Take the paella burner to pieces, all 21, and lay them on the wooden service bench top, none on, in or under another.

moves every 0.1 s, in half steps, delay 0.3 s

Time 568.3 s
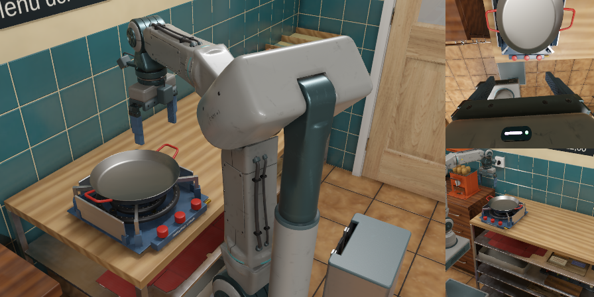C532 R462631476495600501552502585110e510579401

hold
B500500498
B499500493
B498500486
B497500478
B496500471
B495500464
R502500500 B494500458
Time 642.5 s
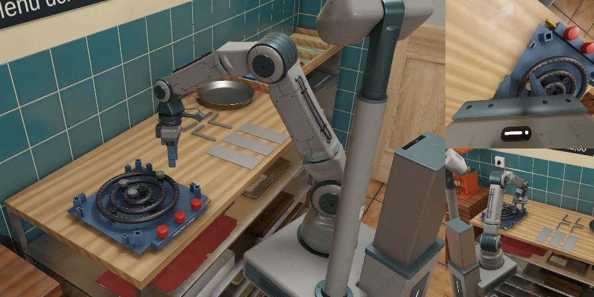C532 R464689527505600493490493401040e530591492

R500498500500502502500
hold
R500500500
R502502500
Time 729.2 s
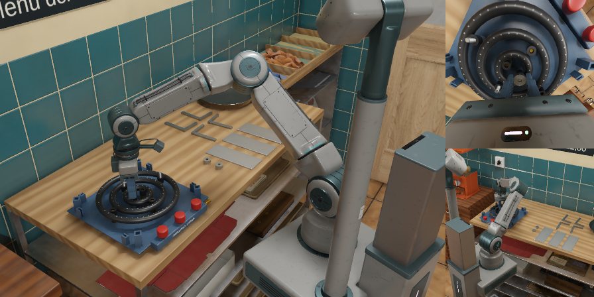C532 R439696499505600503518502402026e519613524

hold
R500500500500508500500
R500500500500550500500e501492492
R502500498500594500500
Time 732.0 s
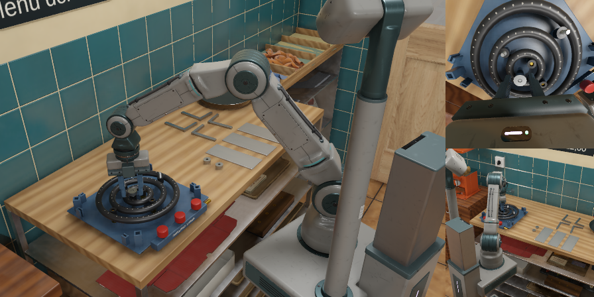C532 R438696501498600505600502506037e516599486

R502502500500618500500
R500500500500616500500
R500498500500606500500
R500500500500590500484
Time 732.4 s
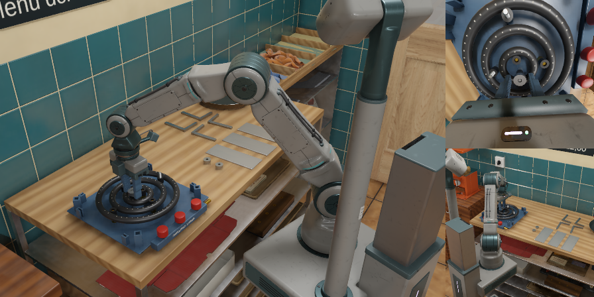C532 R439696500502600505568502427037e515599481

R500500500500554500500
hold
hold
R500500500500492500500
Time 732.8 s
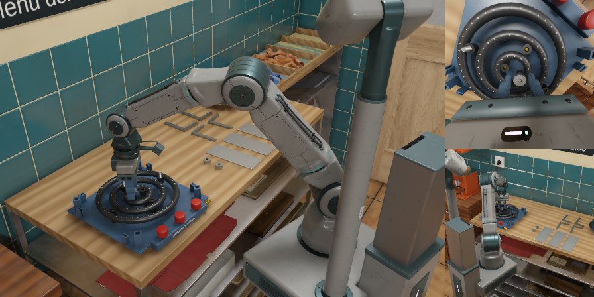C532 R439696499505600501490501401026e514600475

R500500500500456500500
R500500500500416500500
R500500500500394500500
R500500500500384500500
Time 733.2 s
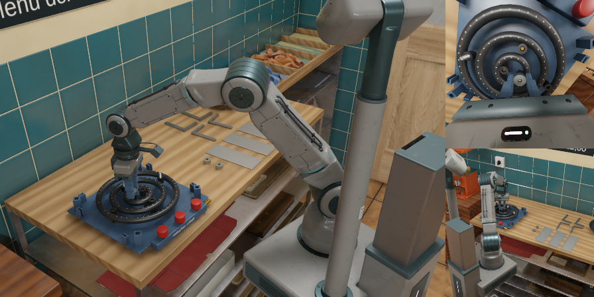C532 R439696499505600501489501401026e514600475

R500500500500382500500
R500500500500382500500
R500500500500382500500
R500500500500382500500
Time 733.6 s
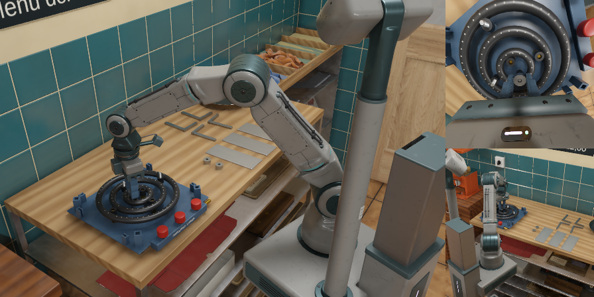C532 R439696500503600504559502419026e515599480

R500500500500382500500
R500500500500382500500
R500500500500384500500
R500500500500384500500
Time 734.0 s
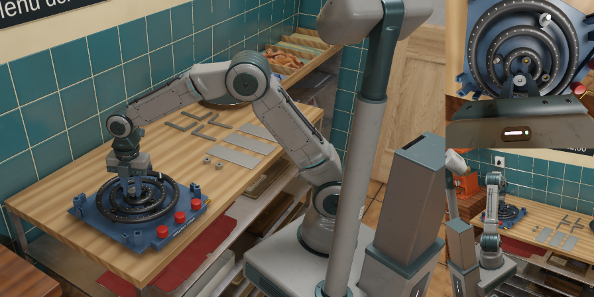C532 R439696501498600505600502507026e517599487

R500500500500382500500
R500502500500382500500
R500502500500382500500
R500500500500382500500
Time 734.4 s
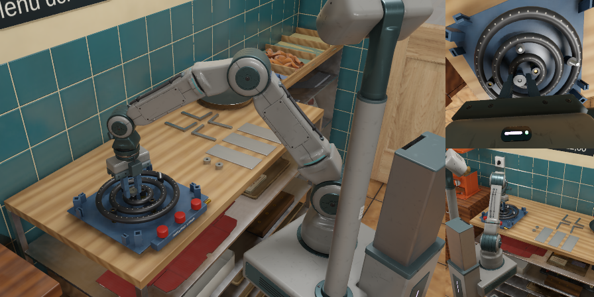C532 R437696501495600502558502582026e518599493

R500500500500382500500
R500500500500382500500
R500500500500382500500
R500500500500382500500
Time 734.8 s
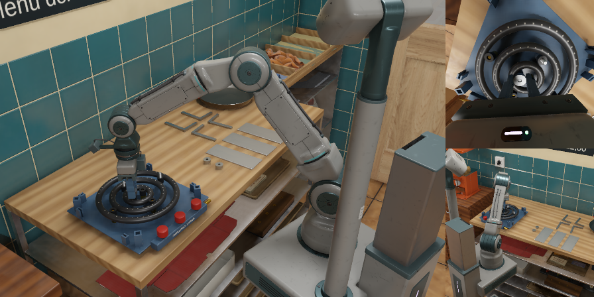C532 R436695500495600497483502599026e518600498

R500500500500382500500e500514538
R500500500500382500500
R500500500500382500500
R498500500500382500500
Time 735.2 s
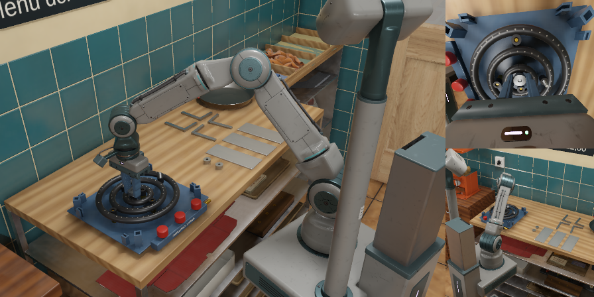C532 R436695499500600495408502538026e519603507

R500500500500382500500
R500500498500384500500
R500500498500384500500
R500500498500382500500
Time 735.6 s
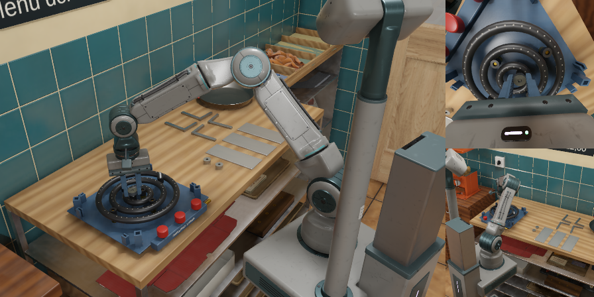C532 R438695498504600496412502452026e519607515

R500500500500388500500
R500500500498400500500e499528536
R500496500498440500500
R500494500500480500500
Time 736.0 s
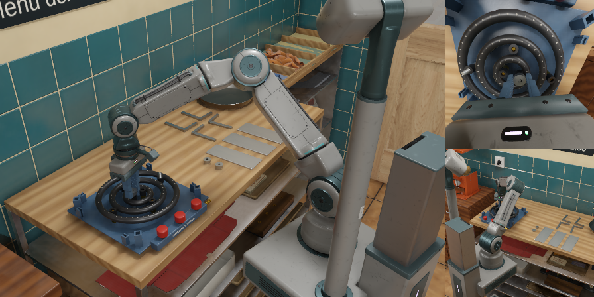C532 R439695498505600501471502404026e519610520

hold
R500498500
hold
hold
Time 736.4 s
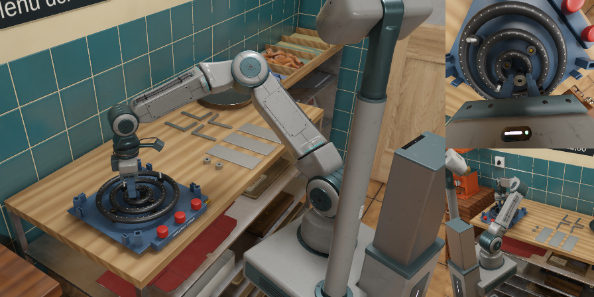C532 R439695499505600503519502402026e519614525

R502474500
R506450505
R523446514500508500500
R541454528500518500500
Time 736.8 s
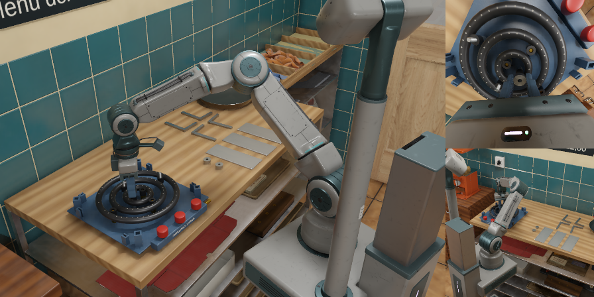C532 R439694499505600503518502402026e519613525

R566466545500540500500
R585478558500564500500
R594488565498584500500
R596496566498596500500
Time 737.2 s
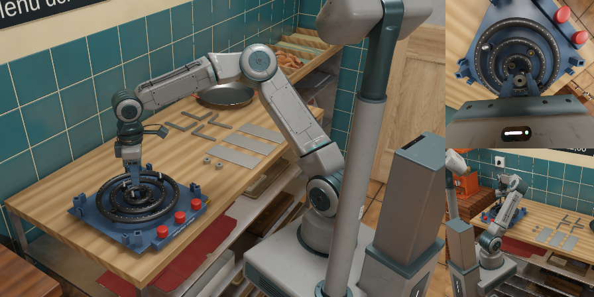C532 R445683503504600503508502400026e531604524

R596506562500602498500
R597512560500602498500
R596518564500602498500
R596522566500602498500
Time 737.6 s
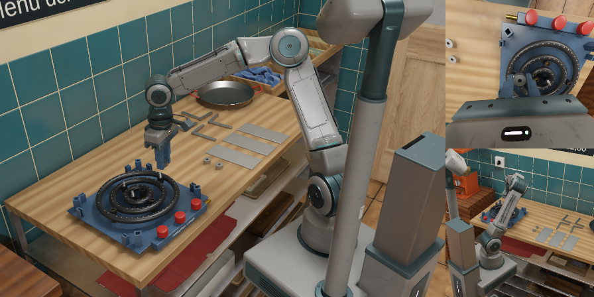C532 R465681516504600499445501416026e550592517

R592528565500600500500
R590534565500600500500
R588546563500600498500
R583556558500594498500
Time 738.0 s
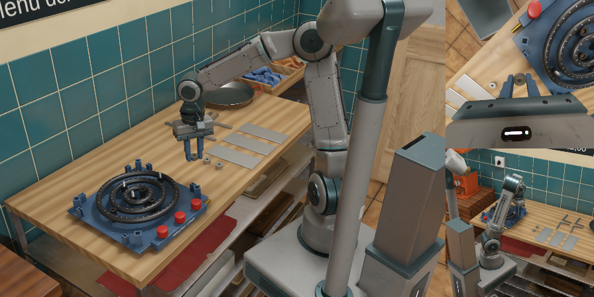C532 R485686530503600495402502479026e561585507

R572568547500572500500
R559576536500546500500
R536568522500524498500
R513552507
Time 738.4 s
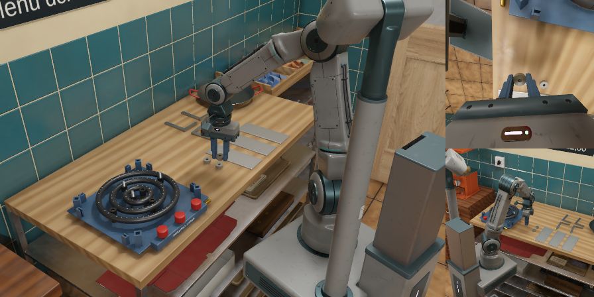C532 R501695542499600494410502543026e563584506

R502528500502500500500
R500510500502500500515
R500500500500500500512
hold
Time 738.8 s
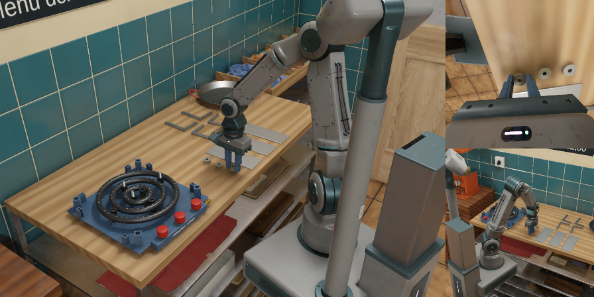C532 R509710548499600494422502562026e562588514

hold
hold
hold
hold
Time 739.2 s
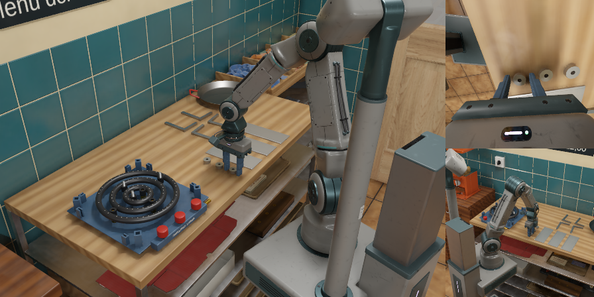C532 R509711548498600495422502562041e562588515

hold
R500470498
R498442496500502500540
R485426485502506500540
R462424474500510500540
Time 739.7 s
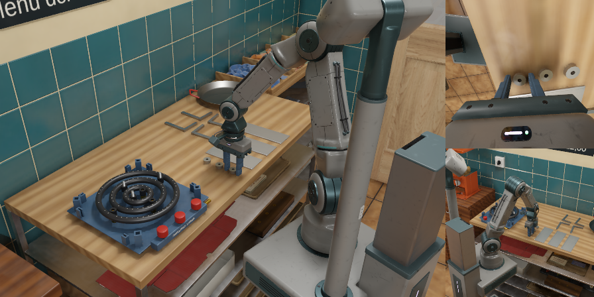C532 R509708548498600495422502562038e563587513

R434432457500518500532
R411444441500526500500
R398460434498530500500
R392476431498532500500
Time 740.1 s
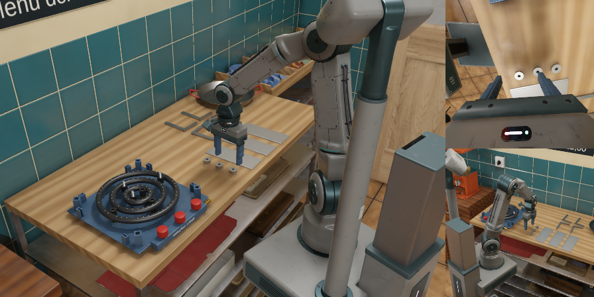C532 R504694544498600495426501567078e564584504

R392488431500532500500e447518527
R390496429500534500500e439524528
R390502431500534502500
R392508433500532502500
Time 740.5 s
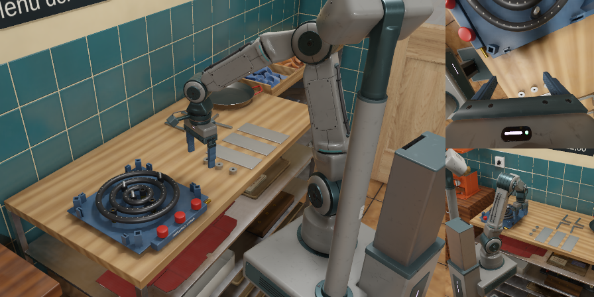C532 R481686530497600496443502582100e557584502

R394510433500530502500
R398512438500526500500
R411512445500516500500
R428510455500508502500
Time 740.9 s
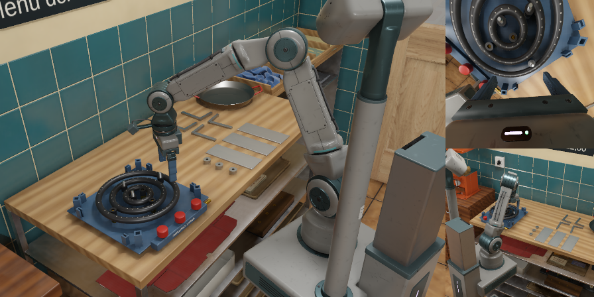C532 R457687515496600497465502594100e541591507

R462504476
R489500493
hold
hold
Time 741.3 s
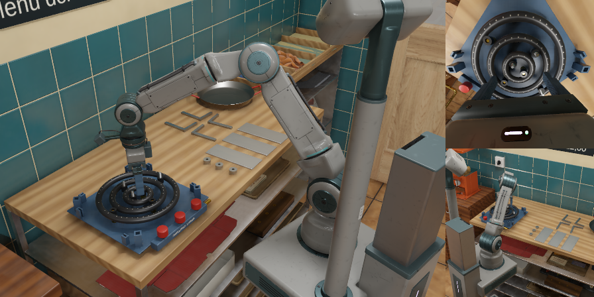C532 R439690504496600497475502597100e523600506

hold
hold
hold
R500498502
hold
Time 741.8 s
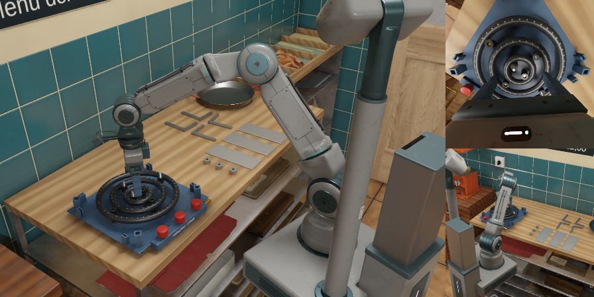C532 R439689504495600497475502597100e523600507

hold
hold
R502528500
R502552500
R502558500
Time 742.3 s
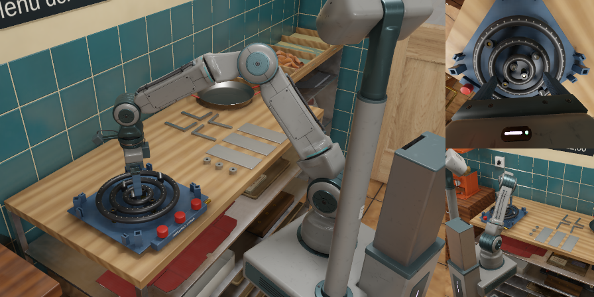C532 R439689504495600497475502597100e523600507

R502546500
R502526500
hold
R500500498
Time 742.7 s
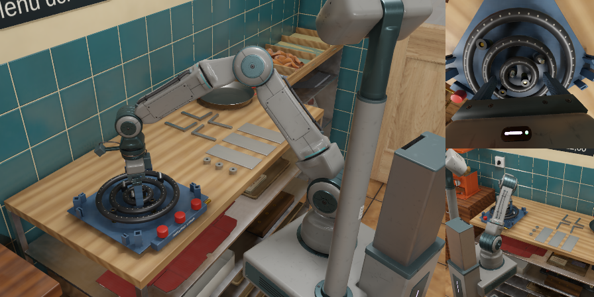C532 R439699504496600497475502597100e521602508

R500500500500500500482
R500500500
hold
hold
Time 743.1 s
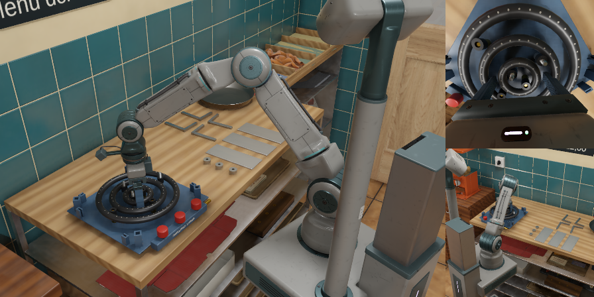C532 R439701504495600497475502597100e520603508

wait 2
R498470500
R498444500
R498432502
R501438506
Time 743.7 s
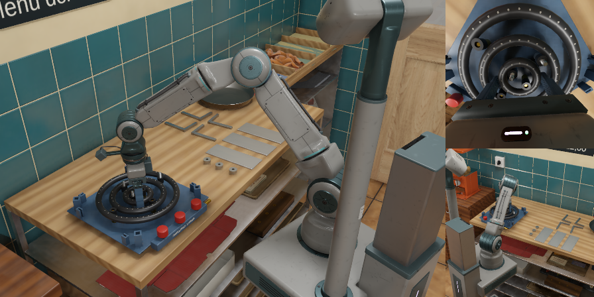C532 R439699504496600497475502597087e520602508

R511456529
R522474558
R531488589500502500500e531494533
R540494610500506500500
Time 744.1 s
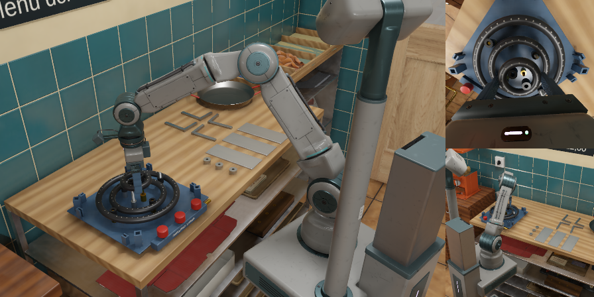C532 R440688505495600497475502597087e524599506

R547498621500506500500
R548502625500506500500
R546508627500508500500
R544516629500508500500
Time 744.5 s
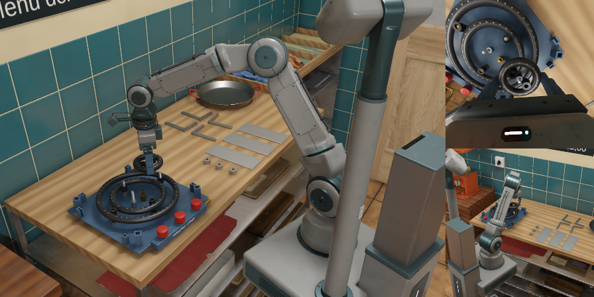C532 R449685529495600497478502598087e532598514

R542522627500506500500
R542528623500506500500
R545538621502508500500
R545548617502508500500
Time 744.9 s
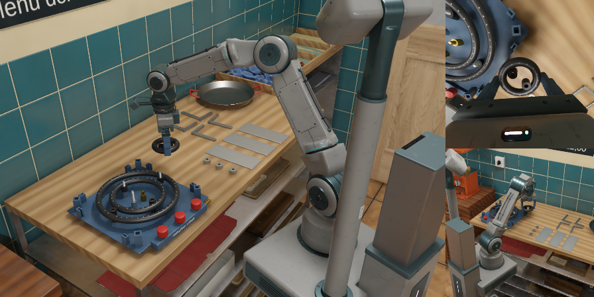C532 R458689557495600497483502599087e537601524

R538562602
R530572581500504500500e503550555
R518568546
R506556519502500500500
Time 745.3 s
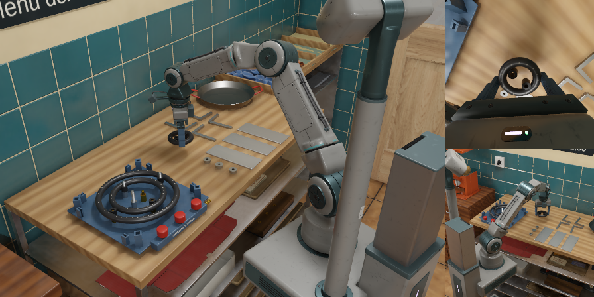C532 R468699582495600497488502599087e538610536

R500532502
R498510500500500500514
R500500500500500500512
hold
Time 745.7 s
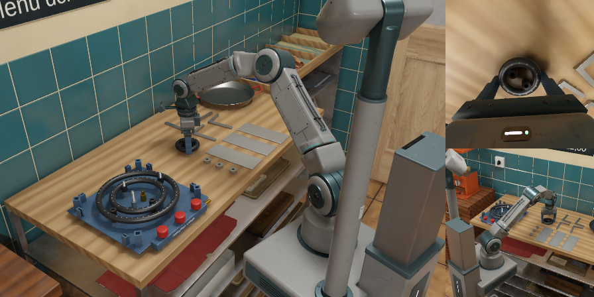C532 R470711589495600498489502599087e538616542

R500500498
hold
hold
R498472498
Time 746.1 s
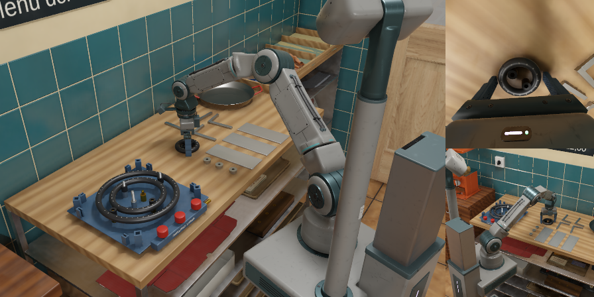C532 R470712589495600498489502599099e538616542

R497444494500500500460
R488432477500496500460
R474438455500490500460
R455448427500478500487
R441456404500468500500
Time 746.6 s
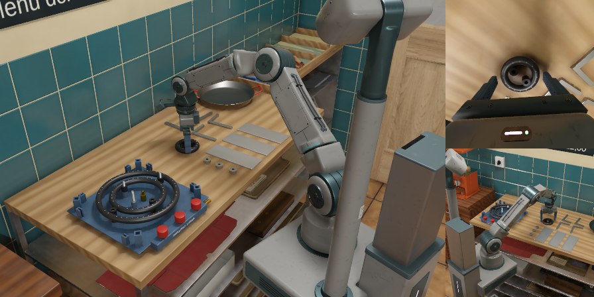C532 R470706588495600498489502599087e538614540

R436466391500460500500
R436476389500456500500
R434484389500456500500
R433486387500456500500e464504476
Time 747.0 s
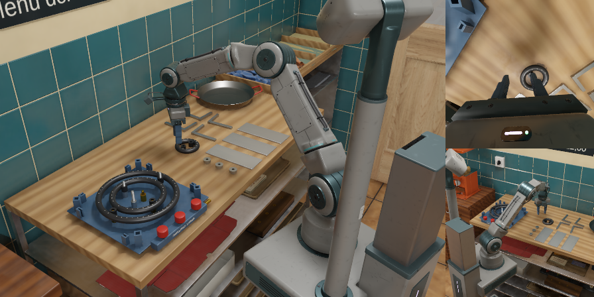C532 R461694573495600497473501596046e536608533

R435490387500456500500
R436496389498458500500
R434500389498462500500
R438502392500466500500
